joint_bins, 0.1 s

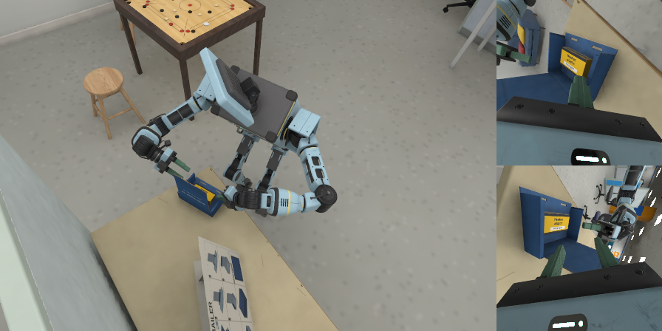R joints 96 33 -32 94 112 -86 27, 538 -102 992, -10 88 -46, -41 38 83, 56. L joints 120 47 -76 104 -62 59 -128, 525 79 929, 0 -76 -64, -1 64 -76, 0. Torso joints 283. Base. Camera 1089 498 2251, -49 -25 -83, -51 86 4

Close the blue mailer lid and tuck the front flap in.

125 130 131 128 132 132 138 129 128 128 128 128 128 128 128 0 128 128 128 128
